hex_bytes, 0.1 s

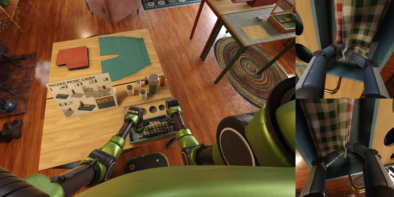R 158 993 317, -4 99 16, -22 -16 96, 2, tips 0 -9 143, 12 10 145, -12 9 145. L -65 993 266, -4 99 16, 22 16 -96, 2, tips 0 10 144, 12 -9 146, -12 -10 145. Base. Camera 1814, 0 89 46, 100 0 0

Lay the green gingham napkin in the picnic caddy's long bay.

7FD84D7E4772802800CAC8007F48068008008008008008007FD7AE7E98888037FFCA480080D806800800800800800800800800800
